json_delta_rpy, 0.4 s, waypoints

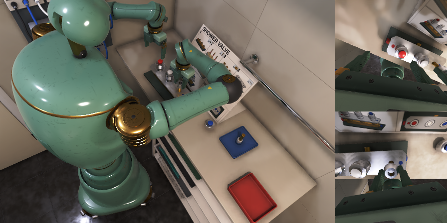R 460 -79 936, 0 0 -100, 0 -100 0, 39. L 490 135 984, 0 0 -100, 0 -100 0, 110. Base. Camera -110 -510 1762, 42 36 -84, 71 -70 6

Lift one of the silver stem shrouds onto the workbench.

{"right": {"position": {"x": 1.4, "y": -2.9, "z": 7.9}, "grip": 0.26}, "left": {"position": {"x": 0.1, "y": -0.1, "z": -0.1}}}
